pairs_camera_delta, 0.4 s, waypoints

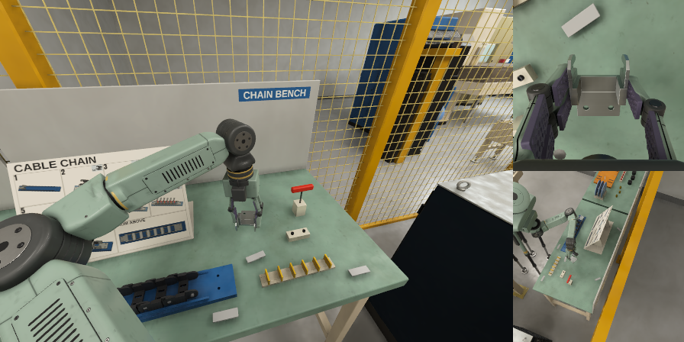R -28 134 540, 7 85 52, -99 0 14, 56. Base. Head -20 31. Camera 502, 0 -85 -52

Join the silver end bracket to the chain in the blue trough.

position x=-64 y=+48 z=-67 rotation rx=-1.5 ry=+36.6 rz=+20.7 grip=-10
